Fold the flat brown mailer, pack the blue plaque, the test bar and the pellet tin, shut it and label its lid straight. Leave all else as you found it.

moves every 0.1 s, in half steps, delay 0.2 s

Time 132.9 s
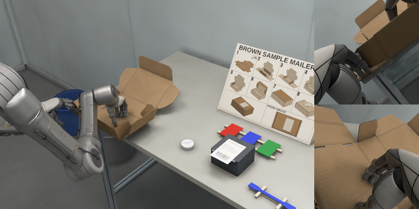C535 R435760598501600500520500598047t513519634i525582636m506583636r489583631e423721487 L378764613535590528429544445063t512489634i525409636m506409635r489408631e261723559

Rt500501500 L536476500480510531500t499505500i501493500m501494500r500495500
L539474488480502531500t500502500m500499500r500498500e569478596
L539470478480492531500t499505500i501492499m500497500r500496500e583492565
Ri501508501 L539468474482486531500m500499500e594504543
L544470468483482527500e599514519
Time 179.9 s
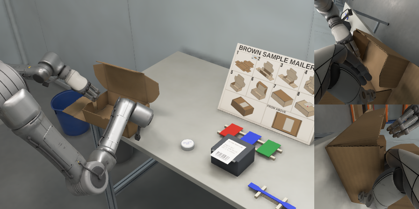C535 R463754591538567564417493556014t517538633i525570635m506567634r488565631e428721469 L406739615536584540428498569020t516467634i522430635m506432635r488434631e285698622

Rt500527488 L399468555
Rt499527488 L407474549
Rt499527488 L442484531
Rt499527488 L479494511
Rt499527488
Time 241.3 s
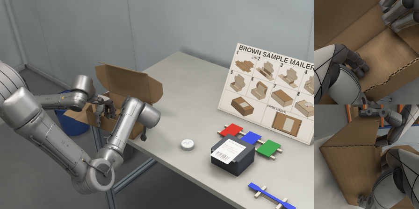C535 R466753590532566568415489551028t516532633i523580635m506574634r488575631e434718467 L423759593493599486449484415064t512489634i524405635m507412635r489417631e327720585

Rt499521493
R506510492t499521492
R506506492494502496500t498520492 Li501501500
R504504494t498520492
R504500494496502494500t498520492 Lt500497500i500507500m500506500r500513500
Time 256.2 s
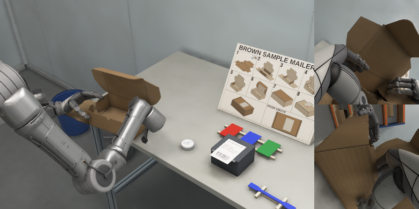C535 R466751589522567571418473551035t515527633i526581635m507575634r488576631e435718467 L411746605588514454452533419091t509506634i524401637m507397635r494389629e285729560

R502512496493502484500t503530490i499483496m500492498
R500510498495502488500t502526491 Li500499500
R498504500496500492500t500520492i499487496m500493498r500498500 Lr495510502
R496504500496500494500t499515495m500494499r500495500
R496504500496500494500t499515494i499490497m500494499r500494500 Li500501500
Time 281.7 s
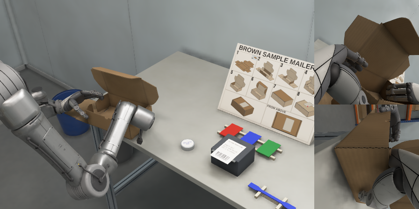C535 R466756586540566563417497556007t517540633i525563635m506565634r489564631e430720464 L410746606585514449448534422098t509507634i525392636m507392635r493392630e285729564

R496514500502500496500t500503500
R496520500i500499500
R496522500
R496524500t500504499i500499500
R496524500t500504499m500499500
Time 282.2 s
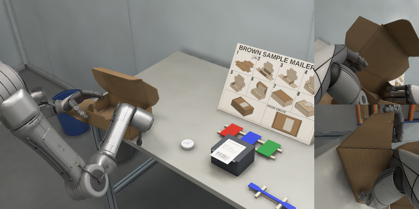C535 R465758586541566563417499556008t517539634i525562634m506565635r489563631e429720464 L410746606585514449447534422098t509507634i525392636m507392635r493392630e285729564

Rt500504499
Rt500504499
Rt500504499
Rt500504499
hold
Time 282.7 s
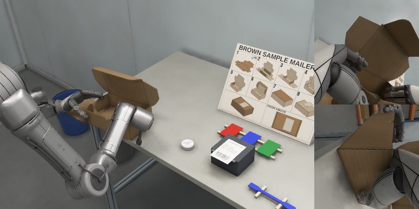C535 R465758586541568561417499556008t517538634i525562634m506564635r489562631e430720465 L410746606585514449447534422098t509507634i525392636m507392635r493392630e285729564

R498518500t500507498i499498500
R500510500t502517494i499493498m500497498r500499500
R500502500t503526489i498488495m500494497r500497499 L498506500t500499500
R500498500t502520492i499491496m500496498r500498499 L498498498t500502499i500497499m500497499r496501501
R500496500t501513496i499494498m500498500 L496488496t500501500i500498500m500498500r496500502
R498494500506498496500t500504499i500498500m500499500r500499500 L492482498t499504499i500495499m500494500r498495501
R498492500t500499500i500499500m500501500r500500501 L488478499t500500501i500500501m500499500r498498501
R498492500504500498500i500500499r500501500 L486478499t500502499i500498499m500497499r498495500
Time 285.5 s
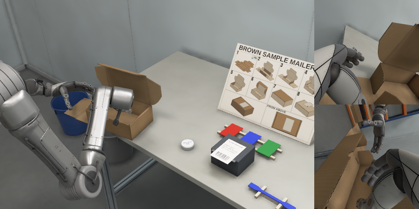C535 R446739585533580551422492562035t514525634i525577635m507577635r489577631e423723468 L395749625576541450444502417104t507524627i525374627m506375627r488373624e267719584

R513584525t499494500i500506500m500506500r500506500
R509562517t499493500i500507500m500507500r500507500
R506536506i500504500
R502520500
R502518500
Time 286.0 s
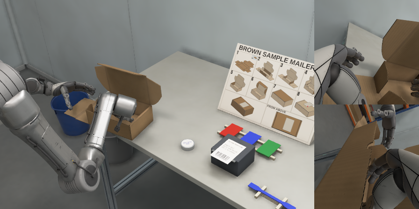C535 R446757592530583547424491565050t513518634i525584636m507584635r488585631e421724474 L395750626575544451445500416104t507524627i525374627m506375627r488373624e268720583

R502520500 L500498498
R504518500
R504518498
hold
hold
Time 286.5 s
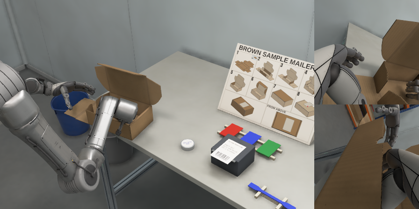C535 R446760593530582548424491564054t513516634i524585635m507586635r488586631e421724475 L395749625575544451445500416104t507524627i525374627m506375627r488373624e269720583

Ri501501500
hold
Rt500501501 L502498500
Ri501501501
L502500500
hold
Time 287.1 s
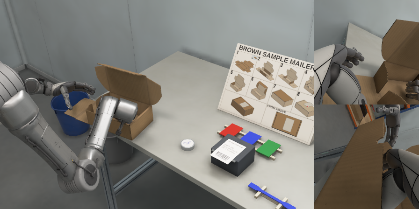C535 R446760593531582548424491564053t513516634i524586635m507586635r488586631e421724475 L395749626575544451445500416104t507524627i525374627m506375627r488373624e269720583

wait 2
Lt500499500i500502501
Ri502501500 Lt501495503i500506505m500503503r500502501
Lt501490506i500511507m500508506r500507504
Rt500499500 Lt502487506i500512506m500511507r500511506
Ri502500501 Lt501491504m500509505r500510506
hold
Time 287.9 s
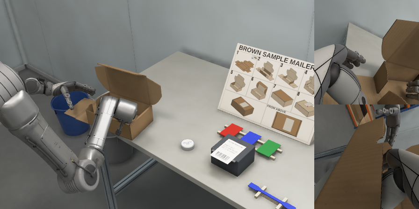C535 R446760593531582548424491565053t513516634i525586635m507586635r488586631e421724475 L395750626575544451445500416104t508517630i525382633m506380632r488378626e269720583

hold
hold
L512502493t501496501i500504501m501502500r500503500
L525504485t501493501i500508501m501506500r500506500
Ri502502500 L533506480t501491501i500510501m500509500r500509500
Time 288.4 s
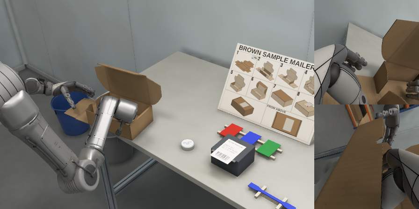C535 R446760593530582548424491564053t513516634i525585636m507586635r488586631e421724475 L396750625575544451445500416104t509509633i525389635m506387636r488387631e270720583

L531508480t502490500i500510500m500510500r500510500
L531510480t502491500i500510500m500510500r500510500
L533510482t501491500i500510500m500510500r500510500
L535506478t501497500i500503500m500505500r500506500
L537502474t500497500i500503500m500505500r500505500
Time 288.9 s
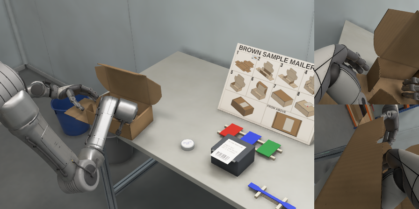C535 R446760593531582548424491565053t513516634i525586635m507586635r488586631e421724475 L403752621575544451445500417076t511495634i525404636m507401636r488401631e276723579

L537500474t500498500m500504500r500503500
L539500474t500497500
L540500472t500492500i500504500m500502500
L540500472t501482498i500510499m500505499
L542498472t501479497i500512499m500507499
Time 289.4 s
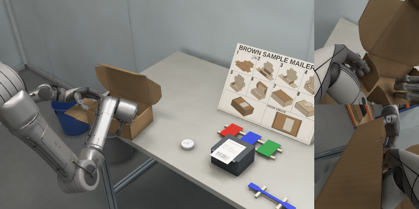C535 R446760593531582548424491565053t513516634i525586635m507586635r488586631e421724475 L413752615575544451445500417065t512490634i525409636m507408636r488408631e285727574

Rt500499500 L541498474t500490498i500505499m500504499e535506486
L542500472t498503500i500497500m500499500e528502494
Re496502506 L537500474t497510502i500494501
Ri502501501 L525502481t497510502i500494501m500497501
Lt498508501i500496500m500497501
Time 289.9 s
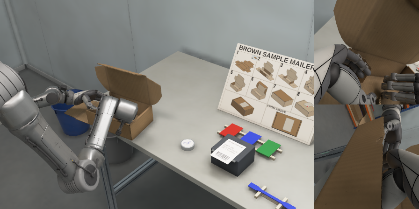C535 R446760593531582548424491564053t513516634i525586635m507586635r488586631e421724475 L423752608575544451445500417043t515475633i525417635m506413635r488408631e293729569

Lt499506500i500497500
L494500504
L471500520t499504500
L446502537i500499500
L433502546
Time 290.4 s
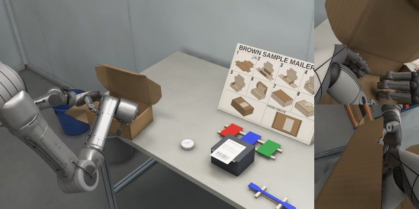C535 R446760593530582548424490564053t513516634i525586636m507586635r488586631e420724475 L424752606575544451445500416057t513484634i525411636m506411636r488408631e296729568

L431496546t500502500i500499500m500499500
L429480546
L429466546
Rt500499501i501501500 L429460546t500502500i500499500m500499500
L435460545
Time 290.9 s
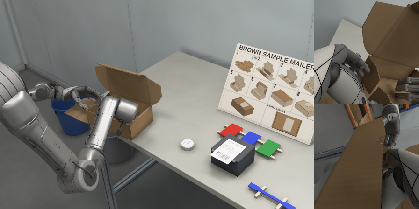C535 R446760593530582548424490564053t513516634i525585636m507586635r488586631e420724475 L405749619575544451445500416061t512488634i525410636m506410636r488408631e277724580

L460474528
L485490511
hold
hold
L523514485
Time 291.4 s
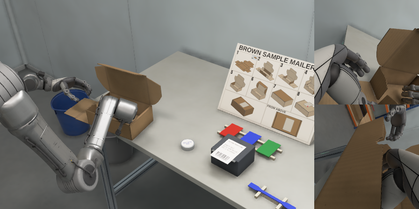C535 R446760593531582548424491565053t513516634i525586635m507586635r488586631e420724475 L396744626575544451445500416063t512489634i525409636m506409636r488408631e268719586

Rt500498500 L544528472
L554536465
L554534465
L554526465
Ri502501501 L556518463
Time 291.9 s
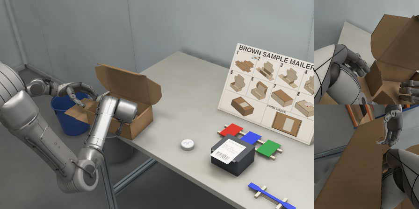C535 R446760593531582548424491564053t513516634i525586635m507586635r488586631e420724475 L404749620575544450445500417063t512489634i525409636m506409636r488408631e275722582

L558508459
L558502459t500502500i500498500m500498500r500499500
Rt500499500i502502500 L558500459t499506500i500493500m500495500r500495500
L556500461t499503500i500496500m500499500r500499500
L535500474t499506500i500495500m500496500r500497500
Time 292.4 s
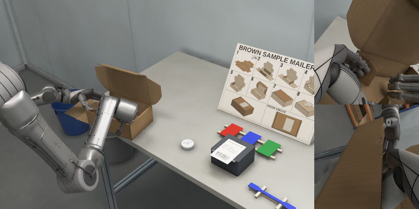C535 R446760593530582548424490564053t513516634i525585636m507586635r488586631e420724475 L418752611575544450445500417065t512490634i525408636m506408636r488407631e288728573

L515500489t499509500i500495500m500493500r500495500
Lt498512499i500494500m500489500r500492500
Lm500490499
Rt500498500 Lt499506499m500493499
Lt499507499i500497500m500492499r500496500
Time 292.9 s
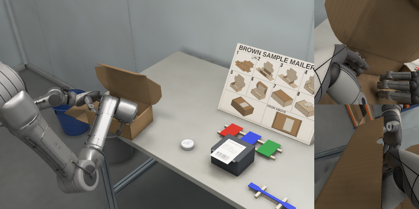C535 R447760593531582548424491564053t513516634i525586635m507586635r488586631e420724475 L425752606575544451445500416086t510501634i525399636m506399636r488399631e296729568

Lt499507499i500495500m500492500r500495500
L498500500r500497500
Lt499508498i500495500m500492499r500495500
Rt500498501 Lt499509498i500496500m500491499r500495500
hold
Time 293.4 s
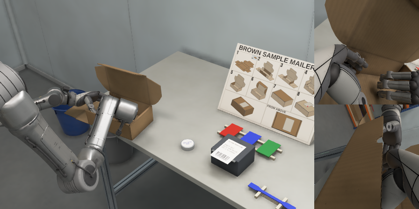C535 R447760593530582548424490564053t513516634i525586635m507586635r488586631e420724475 L425752606575544451445500416100t509507633i525392636m507390635r488392631e296729568

hold
Ri501500501 Lt499508497i500499500m500492498
Rt499497500
hold
L498500504t500501500i500501500m500497499r500502500
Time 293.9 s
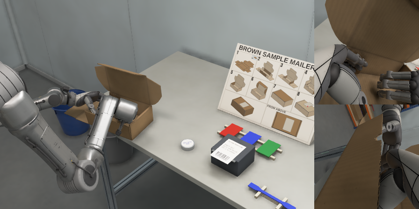C535 R446760593531582548424491564053t513516634i525586636m507586635r488586631e420724475 L425752606575544451445500416103t509508633i525390636m507389636r488388631e296729568

L487498511t501495501i500504500m500503499r500505500
L473498519t501493501i500506500m500505500r500507500
L460498528i500508500m500508500
L452500533t501496500i500505500r500505500
L444496539t500497500i500504500m500505500r500505500
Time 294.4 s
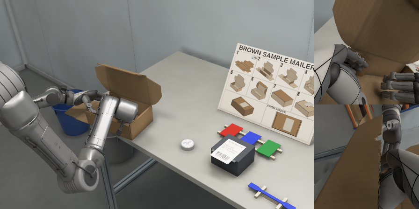C535 R446760593530582548424490564054t513516634i525585636m507586635r488586631e420724475 L421752609575544451445500416091t510502634i525395636m507394635r488395631e293729569

L438490543t501497500i500504500m500505500r500505500
Ri502502500 L436478543t501497500i500504500m500505500r500504500
L438468541t501497500
L440464539t500497500i500502500
L444466539t500485500i500509500m500505500
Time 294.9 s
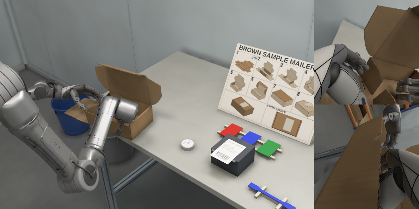C535 R446760593530582548424490564054t513516634i525585636m507586635r488586631e420724475 L406749619575544451445500416077t511497634i525403636m507403635r488402631e279725579

L465478524t500499500i501500500m499500500
L487490509i500497500m500499500
hold
Lm500499500
Rt500498501
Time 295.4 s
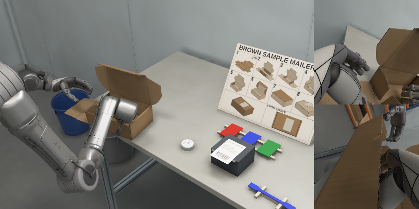C535 R446760593530582548424491564054t513515634i525585635m507586635r488586631e420724475 L396743625575544451445500416073t511493634i525404636m506404635r488402631e268719585

L498502498502502500500
L494504496508504502500
L491508489518506503500e493500490
L485512483528510506500e489504479
L477516479538514508500e485504477
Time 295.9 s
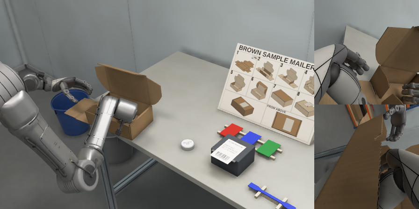C535 R446760593531582548424491565053t513516634i525586635m507586635r488586631e420724475 L395744625574546451444503418074t511494634i525403636m506404635r488402631e267718586

L471518476548518509500e479502475
L465522474556522509500e476500471
L461524474561526511500e472500468
Rt500498500 L455526474567528514500e470498466
Ri502502501 L451524475571530514500e466496464
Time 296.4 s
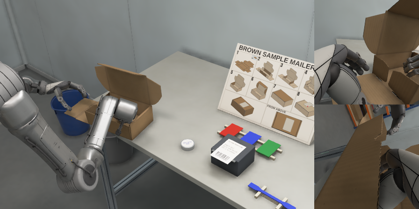C535 R446760593531582548424491565053t513516634i525586635m507586635r488586631e420724475 L388750620563569464431529434074t511494634i525403636m506404635r488402631e263719580

L449522477575532516500e466494462
L449520481577534516500e466494460
L451516483577536516500e468492460
L451512485577536516500e468492460
Rt500498500i502503500 L453508487575536518500e468490460
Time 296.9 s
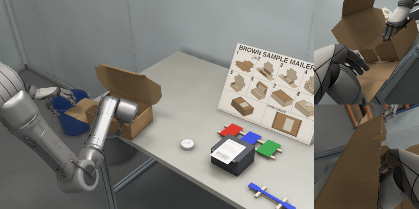C535 R446760593530582548424490564053t513516634i525585636m507586635r488586631e420724475 L374756616548588503414548483074t511494634i525403636m506404635r488402631e255718569

L454502490571534518500e470490462
L458498492565532516500e474488463
L464496494559530513500e476490465
L470494494553526513500e480490471
L476494495545522512500e483492475
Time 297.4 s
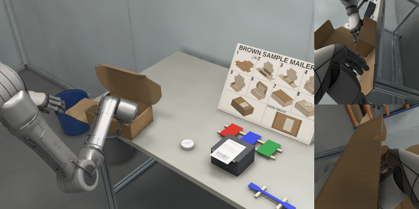C535 R446760593531582548424491564053t513516634i525586635m507586635r488586631e420724475 L362757615543579544411528536074t511494634i525403636m506404635r488402631e247716559

L480494495536518510500e487492479
L486494497528514508500e491496483
L490496497518510505500e495498488
hold
hold
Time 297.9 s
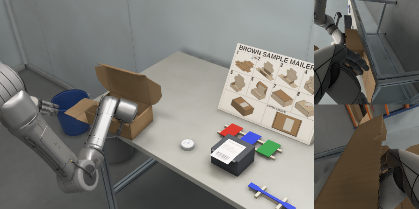C535 R446760593531582548424491564054t513516634i525586635m507586635r488586631e420724475 L356755615546564561418505557074t511494634i525403636m506404635r488402631e242713553

L502500500500500500500
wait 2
L504528504t499505500i500496500m500495500r500496500
L504556506t500503500i500497500m500497500r500498500
L504570506t499505500i500495500m500495500r500496500
L504570506
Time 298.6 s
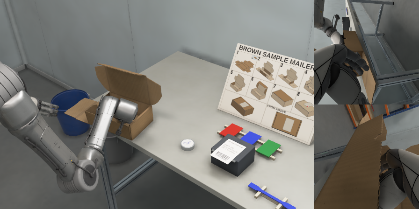C535 R446760593531582548424491564054t513516634i525586635m507586635r488586631e420724475 L356756615547563562419503558077t511496634i525402636m506402635r488401631e242713553

L504570506t499506500i500495500m500494500r500494500e515508515
L505564510t499507500i500493500m500493500r500492500
L513540517t499509499i500492500m500491500r500492500
L519516527i500494499r500494500
L522500535
